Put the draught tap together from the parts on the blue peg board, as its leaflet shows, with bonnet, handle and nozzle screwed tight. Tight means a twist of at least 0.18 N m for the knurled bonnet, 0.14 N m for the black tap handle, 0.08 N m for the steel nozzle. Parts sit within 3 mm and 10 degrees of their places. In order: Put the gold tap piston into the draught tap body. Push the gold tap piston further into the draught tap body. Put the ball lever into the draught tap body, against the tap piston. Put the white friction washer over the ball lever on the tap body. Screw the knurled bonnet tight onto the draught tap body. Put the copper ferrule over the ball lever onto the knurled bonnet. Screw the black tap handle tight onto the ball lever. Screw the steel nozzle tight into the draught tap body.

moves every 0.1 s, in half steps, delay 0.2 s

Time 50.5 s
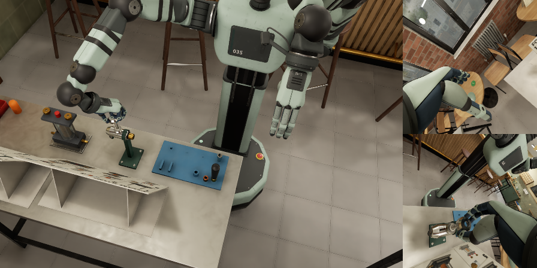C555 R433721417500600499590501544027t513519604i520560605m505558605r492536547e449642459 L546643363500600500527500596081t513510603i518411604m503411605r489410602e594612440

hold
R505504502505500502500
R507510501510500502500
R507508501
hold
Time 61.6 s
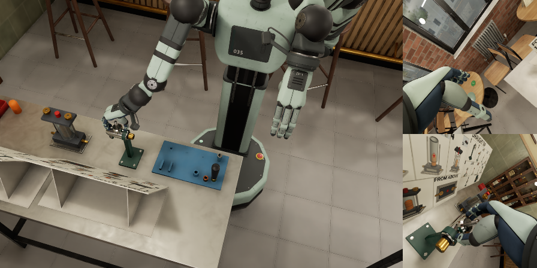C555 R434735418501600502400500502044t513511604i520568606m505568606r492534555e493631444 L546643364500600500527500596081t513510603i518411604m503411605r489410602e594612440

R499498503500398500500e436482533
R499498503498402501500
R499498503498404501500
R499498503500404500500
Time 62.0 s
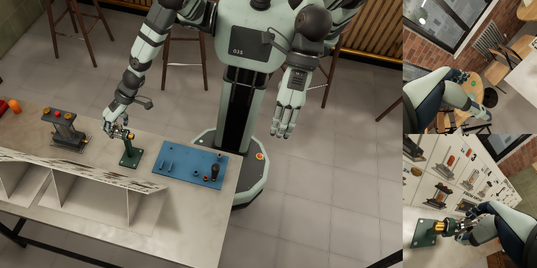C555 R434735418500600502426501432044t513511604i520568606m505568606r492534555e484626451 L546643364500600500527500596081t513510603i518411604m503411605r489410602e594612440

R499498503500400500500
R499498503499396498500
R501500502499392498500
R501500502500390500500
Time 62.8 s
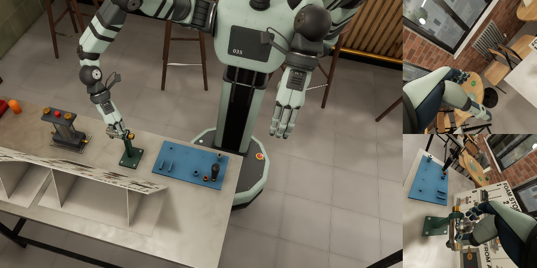C555 R434735417499600500565500424044t513511604i520568606m505568606r492534555e451636463 L546643363500600500527500596081t513510603i518411604m503411605r489410602e594612440

R503500503500392500500
R502500504500392500500
R499500503500394500500e478584490
R497498503501394502500
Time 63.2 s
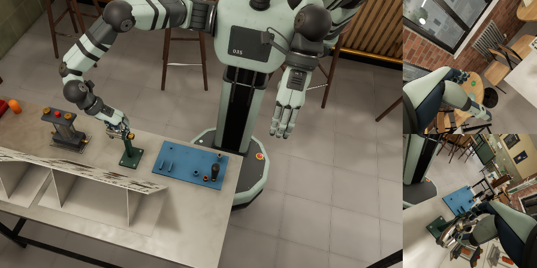C555 R434735417500600499600500496044t513511604i520568606m505568606r492534555e444652459 L546643364500600500527500596081t513510603i518411604m503411605r489410602e594612440

R502496504501392502500
R505496502501392502500e544510447
R507498501501396502500e558486443
R505498502501412502500e563484446
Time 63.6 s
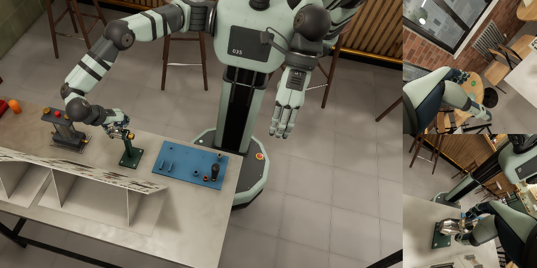C555 R433735417501600498573501569044t513511604i520568606m505568606r492534555e443665455 L546643364500600500527500596081t513510603i518411604m503411605r489410602e594612440

R503498503502434499500e557490455
R503496503502464499500
hold
hold
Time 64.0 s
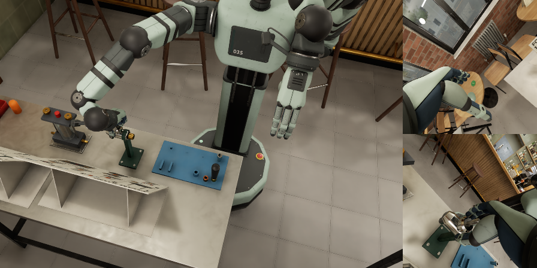C555 R434735417501600500522500597044t513511604i520568606m505568606r492534555e455662444 L546643363500600500527500596081t513510603i518411604m503411605r489410602e594612440

hold
hold
hold
hold
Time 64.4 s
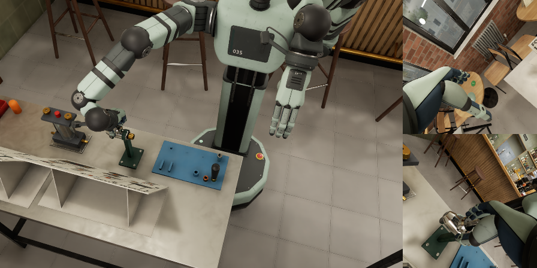C555 R434735417501600500521500598044t513511604i520568606m505568606r492534555e457662443 L546643364500600500527500596081t513510603i518411604m503411605r489410602e594612440

R504500505
R504500505498500501500
hold
hold
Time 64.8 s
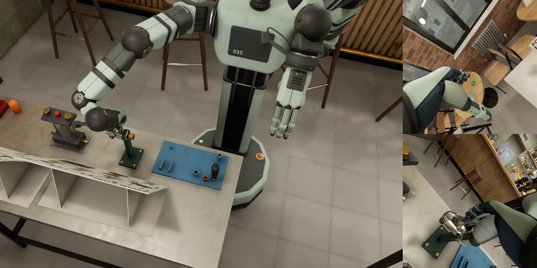C555 R434735417501600500521500598044t513511604i520568606m505568606r492534555e457662443 L546643363500600500527500596081t513510603i518411604m503411605r489410602e594612440

Rm500499500
R503496503500502500500t500504500i500496500m500496500
R502496504500504500500t500505500i500495500m500494500
R502494505500504500500t500505500i500495500m500494500
R502494505500504500500t500504500i500494500m500494500
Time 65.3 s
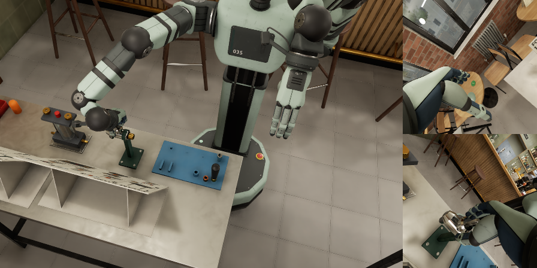C555 R434735417501600500522500598040t513513605i520566606m505565606r492534555e457662443 L546643363500600500527500596081t513510603i518411604m503411605r489410602e594612440

R503496503500508500500t500504500i500494500m501494500
R503498503500514500500t500504500i500494500m501499499
R503498501500532500500t500501500i500499500
R503498501501556502500t500506499i499496499m500494498
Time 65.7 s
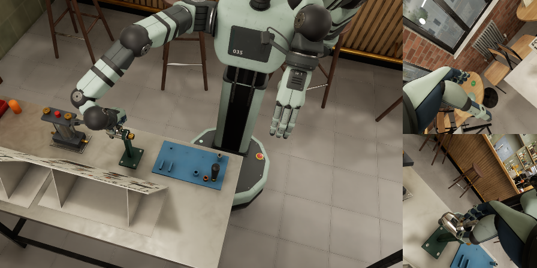C555 R434734418501600500527500596030t513517605i520560606m505561606r492534555e456661444 L546643364500600500527500596081t513510603i518411604m503411605r489410602e594612440

R503498503498582501500t501511498i499493498m499491498r500500497
R503498503498600501500t502511497
R503498503500608500500t502512497i499492498m499491497
R503498503500608500500t502513497m500491497r500500498
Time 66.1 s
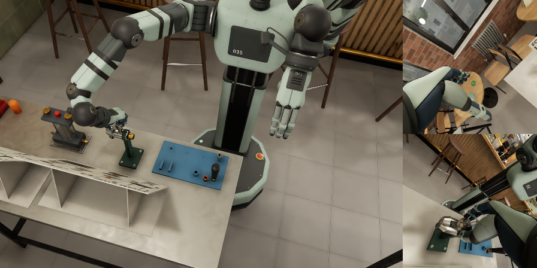C555 R434735418501600499568500573028t512519604i521559606m505561606r492534554e450659450 L546643364500600500527500596081t513510603i518411604m503411605r489410602e594612440

R503498501498608501500t502515497i498491498m500490497r500500498
R503498501498610501500t501516496r500500498
R503498501500610500500r500500498
R503498501500610500500r500500498
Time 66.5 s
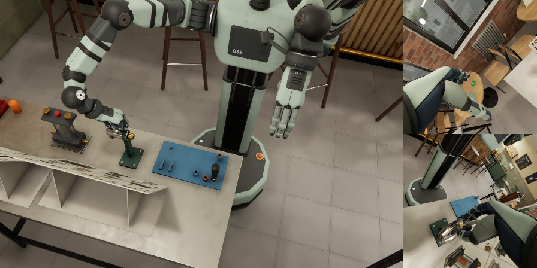C555 R434735417500600499600500501028t514519604i520559605m505560605r492534551e442652462 L546643364500600500527500596081t513510603i518411604m503411605r489410602e594612440

R503498501500608500500e505444559
R503498501501608502500r500501498
R503498501499608503500
R503498501499608503500
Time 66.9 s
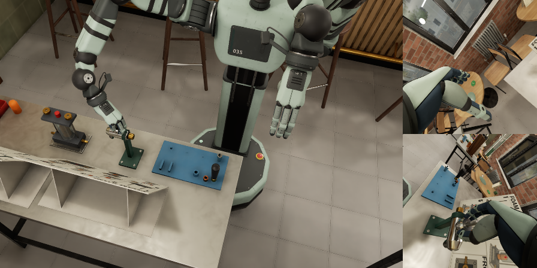C555 R434735418500600500569500428027t513519604i520559605m505559605r492534549e442639474 L546643364500600500527500596081t513510603i518411604m503411605r489410602e594612440

R503498501500608500500
R501498502500608500500r499501499
R501498502501604502500
R501498502501598502500
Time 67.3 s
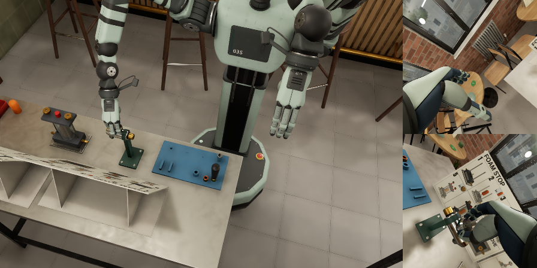C555 R434735418500600501495501400027t513519604i520559605m505560606r492535548e447630481 L546643364500600500526500596081t513510603i518411604m503411605r489410602e594612440

R501498502501594502500
R503498501501592502500
R503498501500594500500
R503498501500602500500
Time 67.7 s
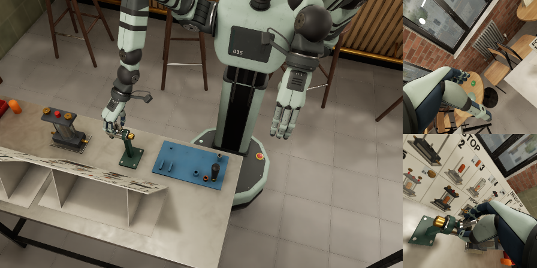C555 R434735418500600501430501428027t513519604i520559605m505560606r491536547e460624469 L546644363500600500526500596081t513510603i518411604m503411605r489410602e594612440

R502498504500608500500
R502498504499610503500
R501498502501610502500
R501498502500610500500
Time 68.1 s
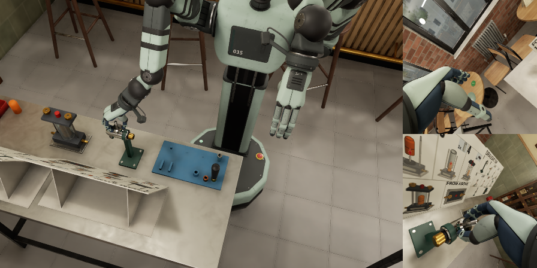C555 R434735418501600501400501496027t513519604i520559605m505560606r491536547e475627453 L546643363500600500527500596081t513510603i518411604m503411605r489410602e594612440

R500498504498610501500
R500498504500610500500
R502498504500610500500
R502498504500608500500
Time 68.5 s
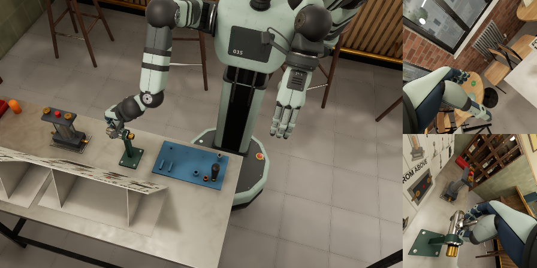C555 R434735418500600500429500570027t513519604i520559605m505559606r491536547e477637444 L546643363500600500527500596081t513510603i518411604m503411605r489410602e594612440

R502498504500608500500
R502498504499608498500
R502498504499608498500
R502498504498608501500e453550508
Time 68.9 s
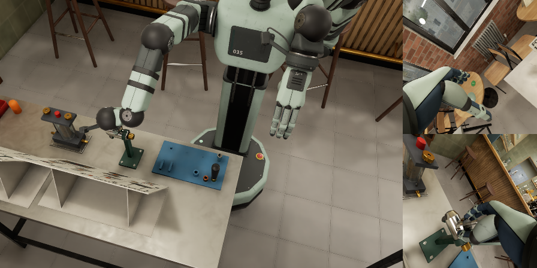C555 R434735418500600500502500600027t513519604i520559605m505559606r491536547e473653437 L546643363500600500527500596081t513510603i518411604m503411605r489410602e594612440

R502500504500608500500e434520529
R502500504499608498500e419500549
R502498504499600498500e415498560
R501498502498582501500e425506558
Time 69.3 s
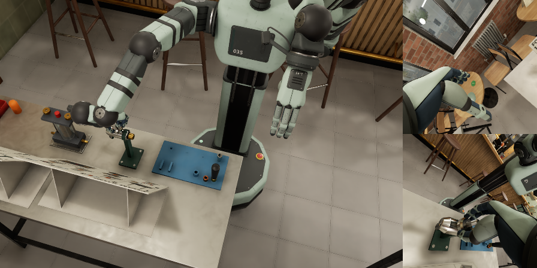C555 R434735418500600500574500567027t512519604i520559605m505560606r491536547e463663439 L546643364500600500527500596081t513510603i518411604m503411605r489410602e594612440

R503498501498560501500e439510554
R503498501500532500500
hold
R503498501
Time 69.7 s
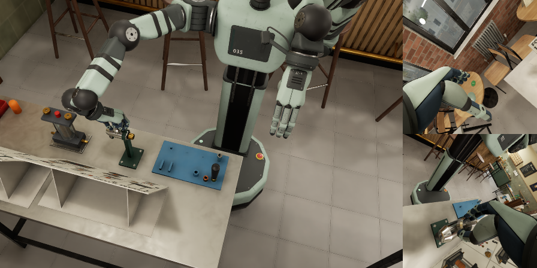C555 R434735418500600499598500518027t512519604i520559606m505560606r491536547e447663451 L546643364500600500527500596081t513510603i518411604m503411605r489410602e594612440

hold
Rt501511497i499493498m500493498
R502498504498496501500t500503500i500498500m500498500e500492504
R503498503498494501500t500499500i500501500m500501500
